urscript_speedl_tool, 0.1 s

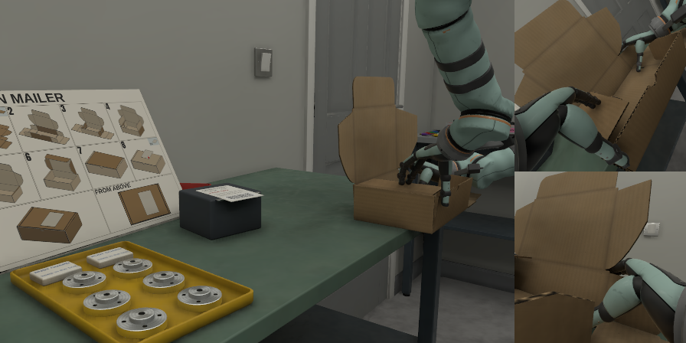R 341 240 1145, -76 54 -36, -65 -57 51, 81, tips 22 -9 103, 17 82 105, 3 90 105. L 322 201 913, -5 97 24, 48 23 -85, 81, tips 13 9 104, 19 -88 105, 4 -92 105. Base. Camera 276, 0 18 98, 100 0 0

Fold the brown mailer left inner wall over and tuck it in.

speedl(in_tool([0.000, 0.000, 0.000, 0.00, 0.00, 0.00]), a=5) # right
rq_move(0) # right
set_thumb([0.011, -0.001, -0.003]) # right
set_index([0.000, 0.000, 0.000]) # right
set_middle([0.000, 0.000, 0.000]) # right
speedl(in_tool([-0.034, 0.023, -0.009, -0.12, 0.01, 0.72]), a=5) # left
rq_move(0) # left
set_thumb([0.000, 0.000, 0.000]) # left
set_index([-0.009, -0.001, -0.001]) # left
set_middle([-0.002, 0.006, 0.011]) # left
set_base([0.000, 0.000, 0.00])
